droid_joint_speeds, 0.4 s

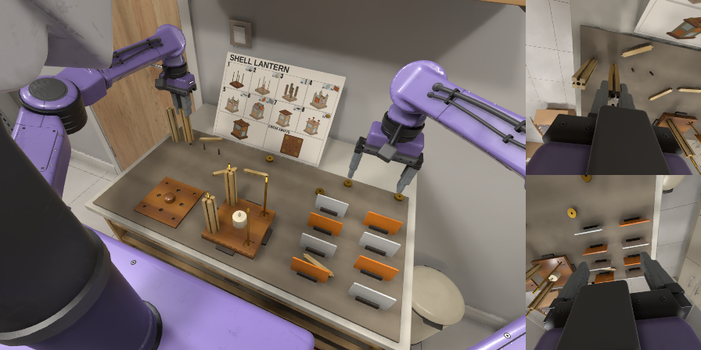R joints 141 38 48 92 -20 -102 70, 515 -217 216, 0 0 -100, 0 -100 0, 94. L joints 113 38 62 50 -32 -111 44, 635 387 153, 0 0 -100, -1 -100 0, 21. Torso joints 725. Base. Camera 39 -136 626, 65 26 -71, 40 -92 3

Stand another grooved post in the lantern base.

[0.00, -0.01, 0.00, -0.01, 0.00, 0.00, 0.00, 0.00, 0.35, 0.03, -0.01, 0.43, 0.23, -0.24, 0.50, 1.00, 0.000, 0.000, 0.000, 0.000]
